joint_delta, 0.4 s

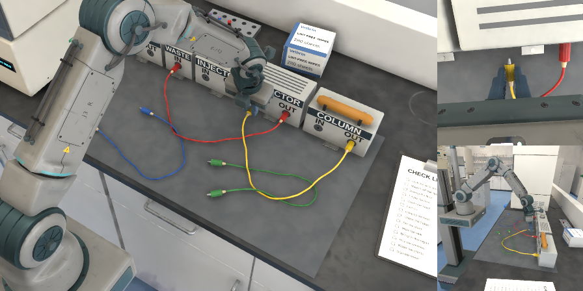R joints 0 45 -19 92 30 34 -36, 660 -126 867, 24 1 -97, 1 -100 0, 13. Torso joints 505. Base. Camera -118 -475 1804, 53 30 -79, 52 -85 3

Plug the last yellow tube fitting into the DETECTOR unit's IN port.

R501518498466497516511487 B500500500
